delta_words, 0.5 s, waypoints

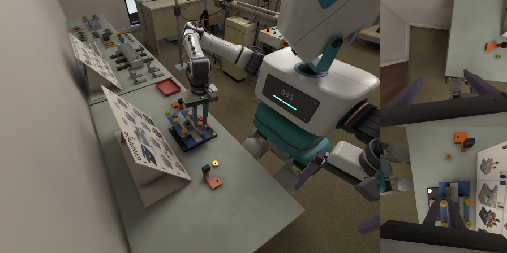R 16 554 538, 0 100 0, -95 0 -31, 29. L 303 445 153, 0 100 0, -70 0 71, 128. Base. Camera 651, -4 73 68, 100 5 0

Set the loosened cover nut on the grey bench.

R right 0 cw 68 L right 0 B500500500
